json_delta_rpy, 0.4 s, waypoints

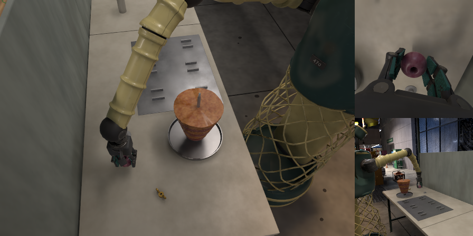R 913 -147 67, 1 0 -100, 86 -50 0, 53. Base. Camera 939 328 966, -28 -50 -82, -87 49 0

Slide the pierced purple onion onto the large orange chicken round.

{"arm": {"position": {"x": -80.0, "y": 3.1, "z": 144.7}, "rotation": {"roll": 0.2, "pitch": 0.3, "yaw": -8.1}, "grip": 0.36}}
